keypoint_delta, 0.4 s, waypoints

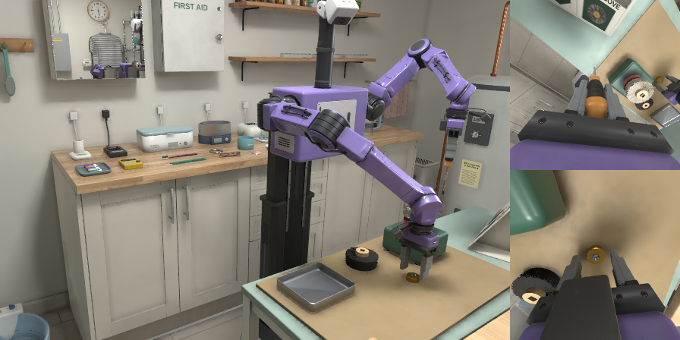R 481 611 1063, 0 100 0, 57 0 -82, 56. L 683 335 1370, 0 100 0, -43 0 -90, 30. Base. Camera 657, 1 29 96, 100 -2 0

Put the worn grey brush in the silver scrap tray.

R500330512500500500500500500 L500500500504499508496499493 B500500500
